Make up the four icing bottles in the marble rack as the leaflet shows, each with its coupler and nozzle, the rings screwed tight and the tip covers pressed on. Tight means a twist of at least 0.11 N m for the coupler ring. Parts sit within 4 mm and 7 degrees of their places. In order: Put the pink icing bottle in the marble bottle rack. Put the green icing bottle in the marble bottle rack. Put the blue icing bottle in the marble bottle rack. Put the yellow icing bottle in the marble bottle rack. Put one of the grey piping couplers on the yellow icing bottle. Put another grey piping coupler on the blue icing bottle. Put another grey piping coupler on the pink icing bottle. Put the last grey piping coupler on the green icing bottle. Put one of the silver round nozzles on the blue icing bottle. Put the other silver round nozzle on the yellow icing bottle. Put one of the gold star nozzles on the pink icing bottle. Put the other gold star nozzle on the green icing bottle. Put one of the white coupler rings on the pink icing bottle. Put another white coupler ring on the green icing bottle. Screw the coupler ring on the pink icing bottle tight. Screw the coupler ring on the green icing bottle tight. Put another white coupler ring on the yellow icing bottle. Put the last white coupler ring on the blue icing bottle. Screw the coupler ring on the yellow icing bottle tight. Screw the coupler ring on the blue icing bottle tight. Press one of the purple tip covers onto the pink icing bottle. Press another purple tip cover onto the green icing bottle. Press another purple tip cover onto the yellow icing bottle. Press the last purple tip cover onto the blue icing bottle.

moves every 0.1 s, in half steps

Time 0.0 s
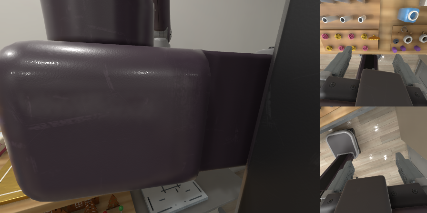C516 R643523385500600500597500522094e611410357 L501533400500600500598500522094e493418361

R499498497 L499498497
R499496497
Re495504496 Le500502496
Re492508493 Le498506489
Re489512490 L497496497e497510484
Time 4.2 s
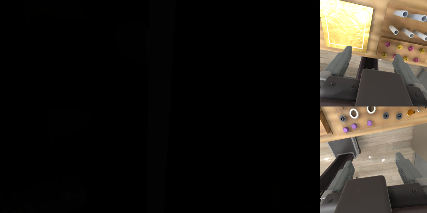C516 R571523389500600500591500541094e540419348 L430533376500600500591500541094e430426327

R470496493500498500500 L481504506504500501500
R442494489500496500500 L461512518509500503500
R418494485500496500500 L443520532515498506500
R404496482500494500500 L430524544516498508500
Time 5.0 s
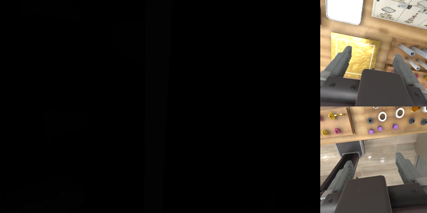C516 R538523383501600500588499547094e524414339 L405542391491598519591500542094e420434334

R401496478499492502500 L421526545521498512500
R399496479499494502500 L421526547521498512500
R399498479500494504500e471492485 L423524546520498510500
R397500479500494504500e474492490 L425520547520498510500
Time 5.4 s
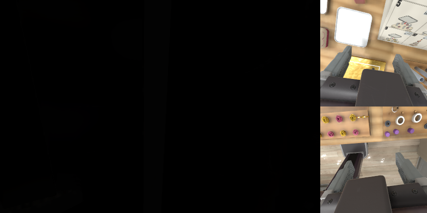C516 R517523379501600500586499551094e517412334 L389548401484594532590500543094e412441339

R398498477499492504500e476496491 L427520548520498510500
R399496473499492502500e476498489 L427520548520498510470
R400498471499494502500e475500493 L425520547522498510500
R401502474499494504500e473502503 L428520546522500510500
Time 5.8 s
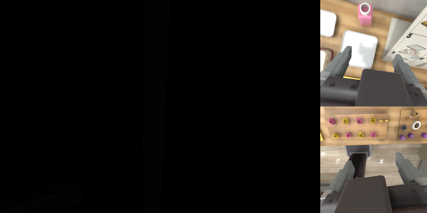C516 R496523374502600500583498555094e511411332 L374553411478587544590500544094e405450342

R400502476499494504500e469504508 L430520544520500510500
R403498479499494504500e467502509 L433516541518498509500
R422496482499494504500e471502509 L448512532514498507500
R445496486 L466506522509500505500
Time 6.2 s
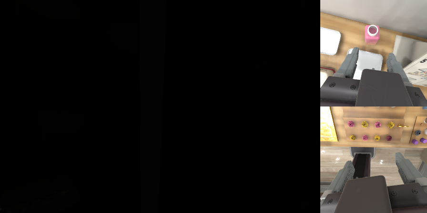C516 R478522371502600500581498559094e505412334 L362557419474581552589500545064e399460344

R472496490 L483500511505500504500
R491498495
hold
L501496498
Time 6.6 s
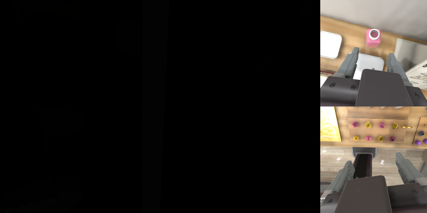C516 R475522370501600500581500559094e503412334 L360557420473580553589501545064e398462345

hold
hold
hold
R501498496 L503496497
hold
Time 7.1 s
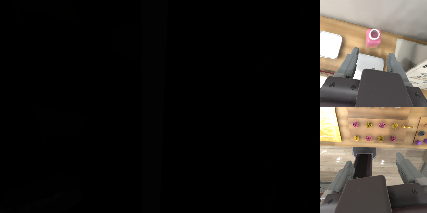C516 R475522370501600500581500559094e503412334 L360557420473580553589501545064e398462344

hold
hold
L500500506504494501500
L500498504507490503500
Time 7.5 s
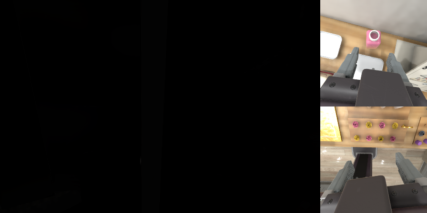C516 R475522370501600500581500559094e504412334 L360557421471579554588500547064e399464343

Re499498502 L503498497509488505500e531558456
L504498495509488505500
L505502498509488505500
L502508507509488505500
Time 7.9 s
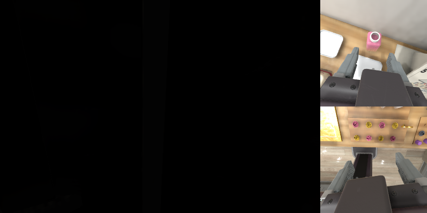C516 R475522370500600500581500559094e503412334 L361557421463574556584500555064e405475336

L495520513509490505500
L487532525505494504500e497550518
Re500500500 L480540531e486548533
L477546534
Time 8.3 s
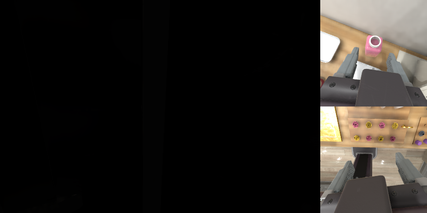C516 R475522370500600500581500559094e503412334 L357565427460572556581500558064e405486338

R501498498 L474546535
L476544536
L477540534
L479534528
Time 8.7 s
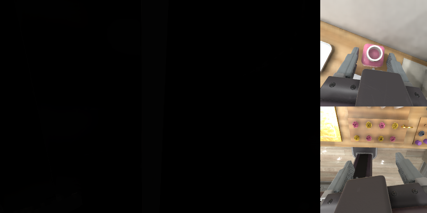C516 R475522370500600500581500559094e504412334 L352574435460572556581500558064e401498346

L482524519
L490512509
L497504503502500501460
L499500502502500501460
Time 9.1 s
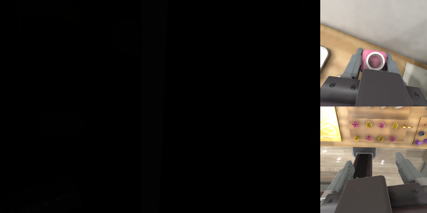C516 R475522370501600500581500559094e504412334 L350577437460572556581500558048e399503348

L500500500500500500460
L500500500500500500490
L501500498500500500490
L501500498500500500490
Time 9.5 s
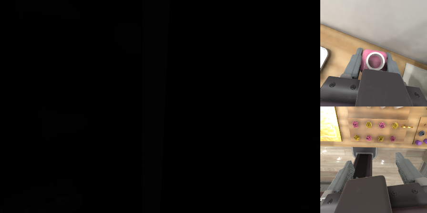C516 R475522370501600500581500559094e503412334 L350577437460572556581500558048e399504348

L501490498
L501472496500502500500
L509444486502504501500
L529424468500506500500
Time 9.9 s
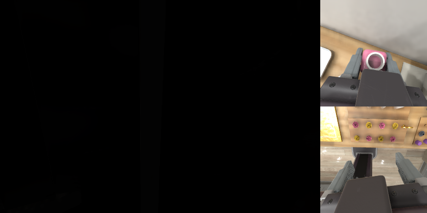C516 R475522370501600499581500559094e503412334 L351571435460572557582500557048e399497347

L550420452500506500500
L562434438500506500500
L565448428498506499500
L565454428498506499500
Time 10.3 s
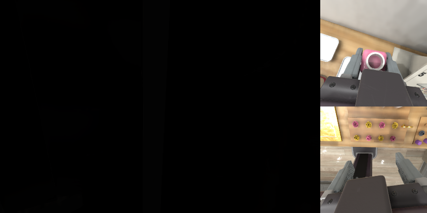C516 R475522370501600499581500559094e503412334 L363557422463572559585500553048e406480336

L566456431498506499500
L567454429498506499500
Re500498500 L566454431498506499500e536438437
L562458438500506500500e530432449
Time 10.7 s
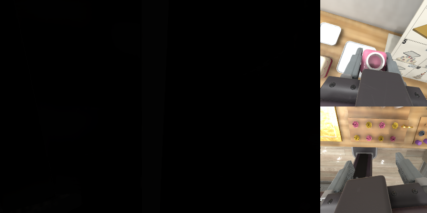C516 R475522370501600499581500559094e503412334 L377548408465572561587500549048e415469321

L558464441500506500500e525428462
L560464435499506497500e525424462
L565466424497506497500e526424452
Re500500500 L566460424498506499500e528422453
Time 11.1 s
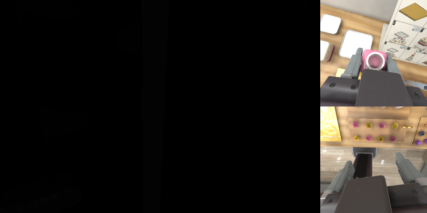C516 R475522370501600499581500559094e503412335 L389539395468571563589500545048e421454310

Re501502498 L562452438500506500500e521416472
L550462450
L536474466498504499500
L517488483
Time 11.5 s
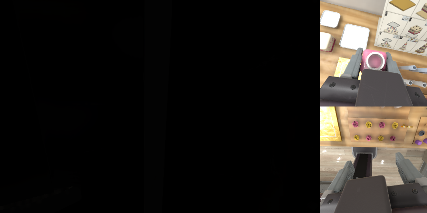C516 R475522370501600499581500559094e503412334 L398534386470572563590500543048e425440305

hold
hold
L501496498
hold
B500497500
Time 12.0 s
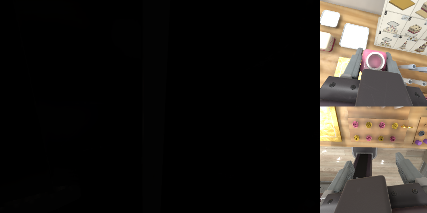C516 R475522370501600500581500559094e503412334 L399533385471572563591500542048e425438305

B500490500
B500483500
B500475500
B500469500
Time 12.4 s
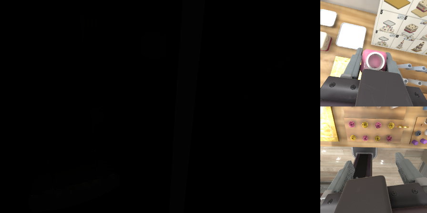C516 R481522372501600500581500559094e509412337 L404533388471572563591500542048e431438308

B500462500
B500456499
B500449499
B500445499
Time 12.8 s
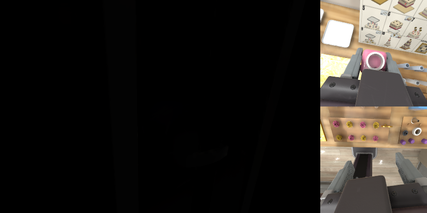C516 R497522380501600500581500559094e526412344 L421533395471572563591500542048e448438315

B499440500
B499436500
B500433499
B500429499
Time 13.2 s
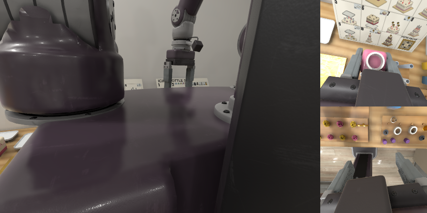C516 R522522390501600500581500559094e550412355 L446533406471572563591500542048e472438326

B500427499
B500425500
B500425500
B499426499
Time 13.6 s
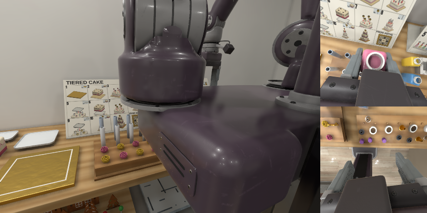C516 R551522403500600500581500558094e579412368 L475533419471572563591500542048e500438339

B499427499
B500428499
B500430500
B500432500
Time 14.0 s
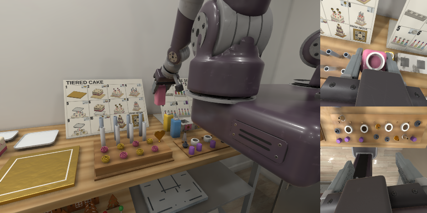C516 R579522415501600500581500558094e607412380 L503533431471572563591500542048e529438351

B500437499
B500440499
B499446500
B499452500
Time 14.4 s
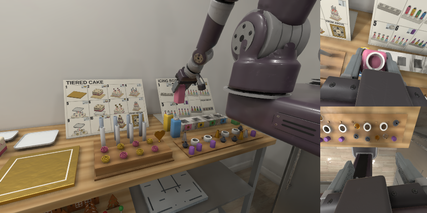C516 R603522426500600499581500558094e630412390 L527533442471572563591500542048e552438361

B500458499
B500464499
B500470500
B500477500
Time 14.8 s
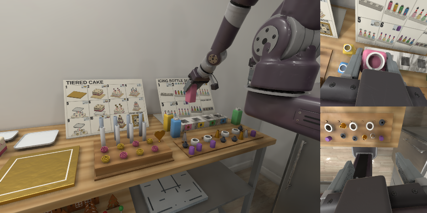C516 R618522432500600499581500558094e645412396 L542533448471572563591500542048e566438368

B500484500
B500491500
hold
hold
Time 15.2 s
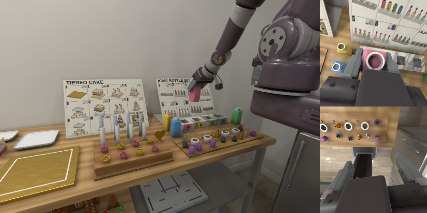C516 R622522434500600499581500558094e649412398 L546533450471572563591500542048e571439370

hold
hold
hold
hold
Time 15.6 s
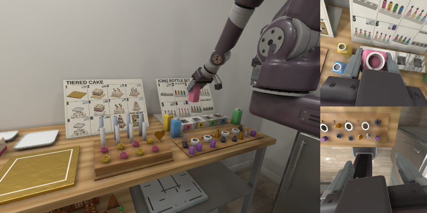C516 R621522434501600500581500558094e649412398 L545533450471572563591500542048e571438370

R504516518500504500500e494518515
R506538541500506500500
R509558563500508500500
R508568576502510501500
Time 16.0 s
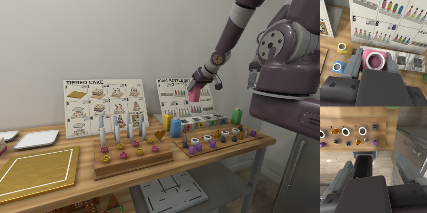C516 R622527439500600499583500556094e646417406 L545533450471572563591500541048e571439369

R513576580502512501500
R516576578502512501500
R512572577503512499500
R509570580504512500470
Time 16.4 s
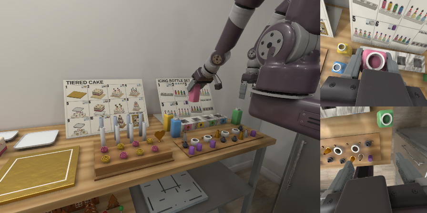C516 R624545458500600498588501548094e641429425 L545533450471572563591500542048e571439369

R512572583504512501500
R515572580502512501500
R514556565503510499500
R511536545504506500500
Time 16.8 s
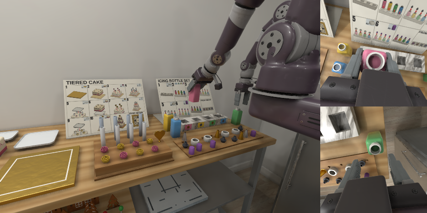C516 R627560475500600498591500540064e640444439 L545533450471572563591500541048e571439369

R506518524
R502504505502502501500
hold
hold
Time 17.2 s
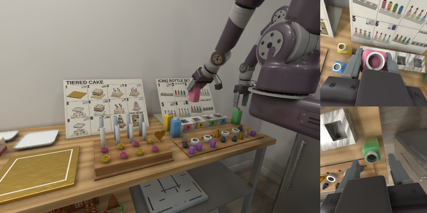C516 R628562478500600499592500539064e641446442 L545533450471572563591500542048e571439369

R496526499 L499502502
R493552497 L497506503
R495558496 L496508505
R499548497 L493510506
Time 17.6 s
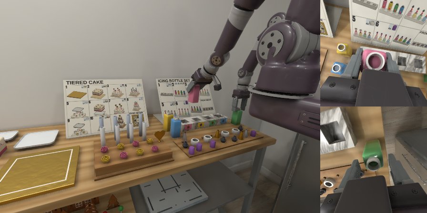C516 R627570478500600499592500539064e639453445 L545535451471572563591500542048e570440370

R499530497 L493512506
R499512497502500501460 L493514508e495514519
R499502497502500501460 L492518510
R501502496502500501460 L489520513
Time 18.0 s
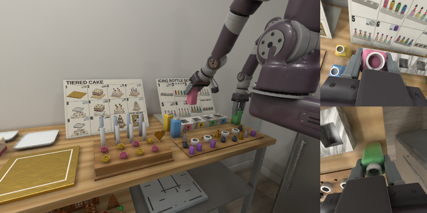C516 R626575478500600500592500539044e638456446 L543539453471572563591500542048e569443374

R501500498500500500490 L489522513
R501500498500500500490 L489526513
R501500498500500500490 L490528511
R501496498 L492528510
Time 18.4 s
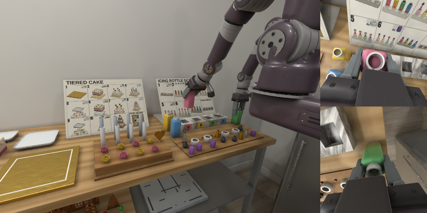C516 R626575478500600500592500539044e638456446 L540545457471572563591500542048e567449377

R501476496 L495526509
R497450497 L495526507
R484432496 L496526505502498501500
R467432492500498500500 L495528502
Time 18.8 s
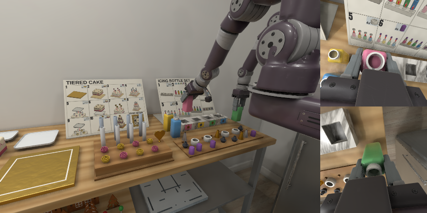C516 R626568477500600500592500539044e638449443 L539550459471572563591500542048e566455380

R439450492 L496528505
R413472493500498500500e477494487 L496526505500500500500e493518525
R400484495500498500500e446512484 L495526502e494514523
R396486493500498500500e443516487 L496524500e494516517
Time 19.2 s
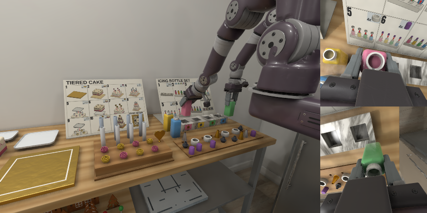C516 R609560476500600500592500540044e630447438 L538558460470572563591501542048e565460385

R397490491500496500500 L498518499e495516513
R400494493 L498516499
R408496494 L501512498
R417496495501498503500 L501510498
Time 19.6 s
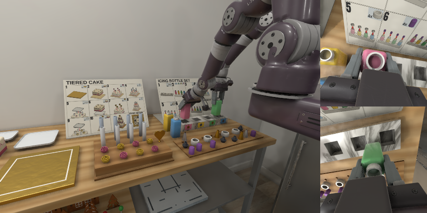C516 R588559475501600500591499542044e619452435 L537562461470572563591500542048e565463386

R444504496 L501506498
R469514497 L501506496
R490512498
R498502499
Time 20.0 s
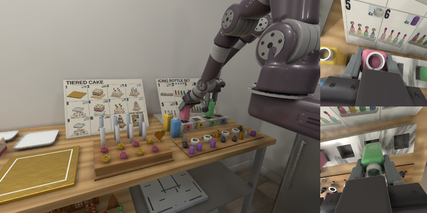C516 R580561474501600500591499543044e614457435 L537564461470572563591500542048e564464387

hold
hold
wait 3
R503496497
hold
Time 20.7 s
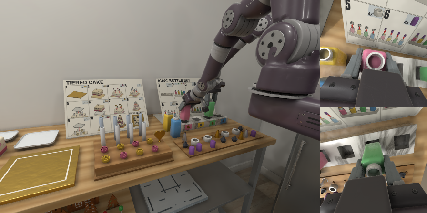C516 R580561475500600500591500543044e614457435 L537564461470572563591500542048e564464387

hold
hold
R501518496 L501516492
R503538493 L500536487e496524518
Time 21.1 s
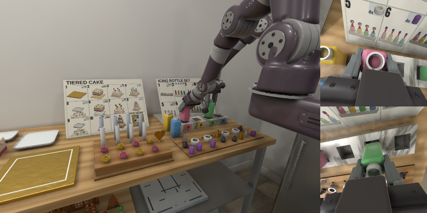C516 R580564474500600500591500543044e614458435 L537566460470572563591500543048e564465387

R503542493 L500544489e493526525
R502542494e499520504 L500540494e495530519
R503550493 L502534494
R503552491499500502500 L502522494
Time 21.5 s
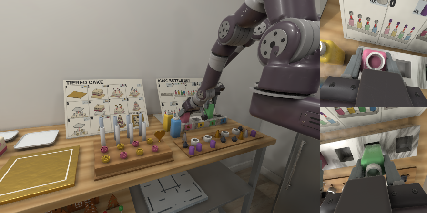C516 R580565475500600500590500543044e613461436 L537573460470571564591500542048e563471391

R506548489 L502512494
R500498500500500500500 L500498500500500500500
hold
L500492500
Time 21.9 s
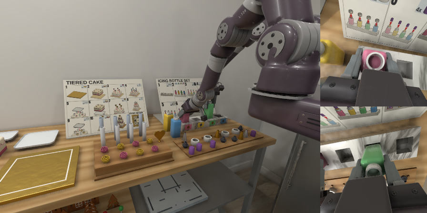C516 R579566476500600500590500543044e613461436 L537574460470571563591500542048e563472391

R501498496
hold
R504496495500500500500
R505498491507500503500 L501500498
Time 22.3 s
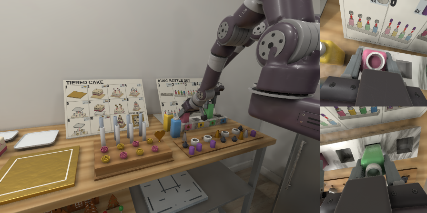C516 R579566475499600502590500543044e613461436 L537574460470571564591500543048e563471391

R507502488511500504500
R504510489507500503500 L502498501
R503520493 L502498501
R502524494 L502498501
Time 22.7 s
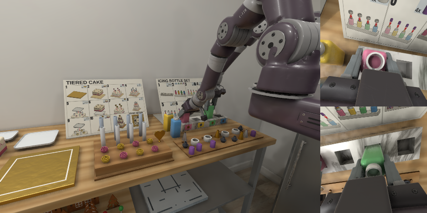C516 R579568474496600508591500542044e613459434 L537574460470571564591500542048e563472391

R502524494
R505520493 L503500499
R505516493
L500498500
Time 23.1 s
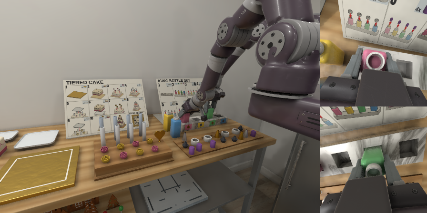C516 R579573475496600508591500542044e613462435 L537574460470571564591501542048e563472391

hold
hold
R504500495498500499520 L500496500502500501516
R504498495
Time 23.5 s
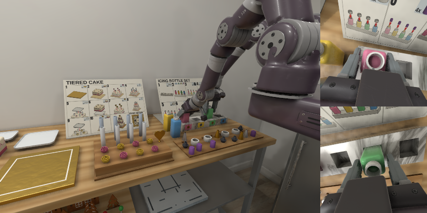C516 R580573474497600508591500542064e612463435 L537574460470571564591500542064e563472391

R501494498 L501496498
R500492500 L504492495
R502484501 L506472489496500500500
R502472501500502500500 L509448482489500500500
